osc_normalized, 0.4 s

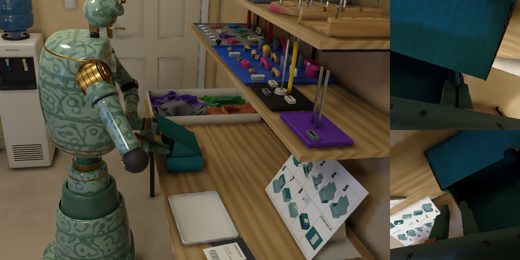R 340 -125 858, 93 5 -37, 5 97 24, 20. L 406 94 844, 97 1 -22, -4 99 -11, 2. Base. Camera 117 -1636 1689, 20 88 -43, 98 -20 4

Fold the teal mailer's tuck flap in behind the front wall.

[-0.013, -0.204, 0.096, 0.666, 0.536, 0.303, 0.70, 0.000, 0.000, 0.000, 0.000, 0.000, 0.000, 0.99, 0.000, 0.000, 0.000]
